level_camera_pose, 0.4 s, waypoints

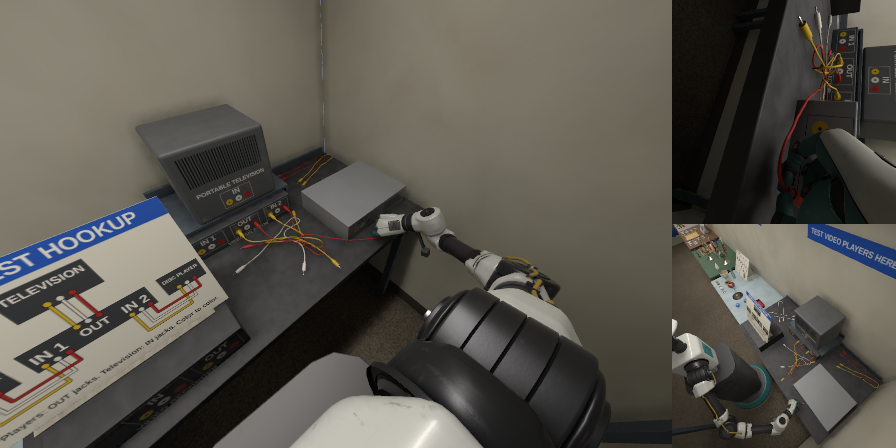R 182 652 593, -11 72 69, -98 3 -19, 0, tips 17 38 105, 21 52 107, 7 45 63, -10 43 56, -22 42 51. Base. Head -38 45. Camera 670, 1 73 69, 100 -1 0
R546663398489572569402503481000t500500500i500500500m500500500r500500500l500500500 B500500500 E500500

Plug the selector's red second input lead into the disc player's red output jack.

R547665394475578557410503456001t501505498i499495498r500501499l500500499
